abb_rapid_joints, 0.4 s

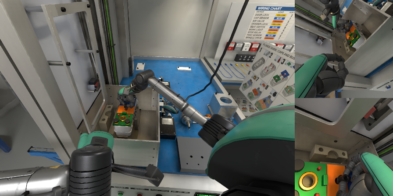R joints 35 37 -20 85 49 -69 -8, 581 -283 978, 0 0 -100, 93 36 0, 4, tips 18 32 106, 18 60 108, 6 44 64, -10 41 57, -22 40 52. L joints 92 14 -98 130 41 -97 77, 320 -63 1072, 26 24 -93, -83 54 -9, 0, tips 33 -78 95, 29 -110 121, 5 -40 64, -10 -37 59, -22 -38 54. Torso joints 364. Base. Head -36 36. Camera 84 -51 1437, 65 -47 -60, -58 -81 2
T_ROB_R: MoveAbsJ [34.7,37.3,-20.5,84.8,49.1,-69.2,-8.0], vmax, fine, tool0;
T_ROB_R: g_MoveTo 4.4;
T_ROB_R: Set_thumb [18.0,32.5,106.1];
T_ROB_R: Set_index [18.0,60.1,108.4];
T_ROB_R: Set_middle [6.4,43.6,64.3];
T_ROB_R: Set_ring [-9.6,40.7,57.3];
T_ROB_R: Set_little [-21.5,40.5,52.2];
T_ROB_L: MoveAbsJ [92.1,13.9,-97.7,130.4,40.9,-97.3,77.2], vmax, fine, tool0;
T_ROB_L: g_MoveTo 0.0;
T_ROB_L: Set_thumb [32.6,-77.6,94.6];
T_ROB_L: Set_index [28.8,-110.1,121.5];
T_ROB_L: Set_middle [5.4,-40.3,64.3];
T_ROB_L: Set_ring [-9.7,-37.4,58.9];
T_ROB_L: Set_little [-22.2,-37.8,54.1];
Set_torso [364.0];
Set_base [0.0,0.0,0.0];
Set_head [-35.6,35.5];

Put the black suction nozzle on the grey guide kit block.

T_ROB_R: MoveAbsJ [28.0,46.6,-11.3,93.3,64.1,-76.1,-14.1], vmax, fine, tool0;
T_ROB_R: g_MoveTo 0.0;
T_ROB_R: Set_thumb [18.0,36.0,104.0];
T_ROB_R: Set_index [19.0,54.1,105.3];
T_ROB_R: Set_middle [6.4,44.5,63.1];
T_ROB_R: Set_ring [-10.1,42.2,56.2];
T_ROB_R: Set_little [-21.5,41.6,50.9];
T_ROB_L: MoveAbsJ [92.1,13.7,-97.6,130.3,41.0,-97.3,77.2], vmax, fine, tool0;
T_ROB_L: Set_thumb [32.8,-77.9,95.0];
T_ROB_L: Set_middle [5.4,-40.3,64.2];
T_ROB_L: Set_ring [-9.5,-37.6,59.6];
T_ROB_L: Set_little [-22.1,-37.8,54.0];
Set_base [0.0,0.1,0.0];
